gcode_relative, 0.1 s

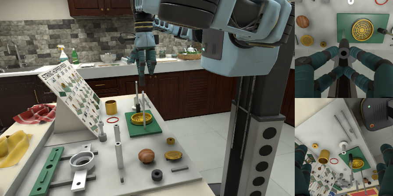R 377 -294 251, 9 24 -97, -94 35 0, 112, tips 18 -66 131, 19 66 131, -19 66 131, -19 -66 131. L 377 72 259, 0 0 -100, 17 -99 0, 14, tips 18 15 131, 19 -15 131, -19 -7 128, -19 6 127. Base. Camera 398 680 377, -3 -94 -34, -100 5 -4

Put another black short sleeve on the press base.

T2 G91 G1 X-0.1 Y0.2 Z-3.4 A0.0 B0.0 C0.0 S0.5
